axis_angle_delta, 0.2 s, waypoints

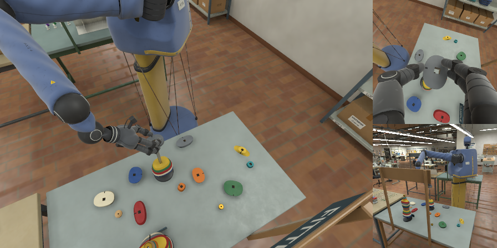R 222 -753 390, 49 48 -73, 78 -62 12, 45, tips 0 -35 176, 15 23 175, -15 41 179. Base. Camera 476 -1096 1076, -16 55 -82, 96 27 -1

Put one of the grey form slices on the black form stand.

position: -0.2 0.0 -0.9; rotation: -0.69 -0.72 0.00 1.3; gripper: 3.0; thumb: 0.0 1.4 -0.3; index: 0.0 0.0 0.0; middle: 0.0 -2.1 -0.4
base: 0.0 0.0 0.0
